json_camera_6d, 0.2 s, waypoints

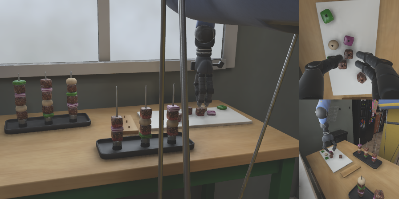R 208 -1 1300, -2 97 26, 14 26 -96, 37, tips 0 -30 177, 15 29 178, -15 29 178. Camera 414, 2 -97 -26
{"arm": {"position": [0.208, -0.001, 1.300], "rotation": [0.990, -0.018, 0.138, 0.138, 0.258, -0.956], "gripper": 0.037, "thumb": [0.000, -0.030, 0.177], "index": [0.015, 0.029, 0.178], "middle": [-0.015, 0.029, 0.178]}}

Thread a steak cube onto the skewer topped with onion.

{"arm": {"position": [0.207, 0.005, 1.302], "rotation": [0.986, -0.024, 0.163, 0.164, 0.256, -0.953], "gripper": 0.037, "thumb": [0.000, -0.030, 0.177], "index": [0.015, 0.029, 0.178], "middle": [-0.015, 0.029, 0.178]}}
